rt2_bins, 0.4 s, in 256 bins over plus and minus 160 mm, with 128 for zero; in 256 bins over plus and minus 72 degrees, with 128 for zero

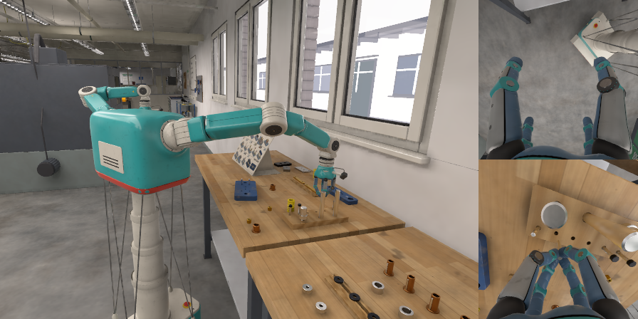R 439 -651 93, 0 0 -100, -48 88 0, 2, tips 0 -6 124, 9 0 123, 0 9 124, -7 0 123. L 290 400 278, 0 0 -100, 0 -100 0, 126, tips 0 73 123, 73 0 123, 0 -73 123, -73 0 123. Base. Camera -614 -1068 529, 74 62 -26, 64 -77 1

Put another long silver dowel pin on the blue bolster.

0 121 196 138 128 128 157 255 128 128 128 128 128 128 128 128 128 128 128 128 128 128 128 128 128 128 0 128 128 128 128 128 128 128 128 128 128 128 128 128 128 128
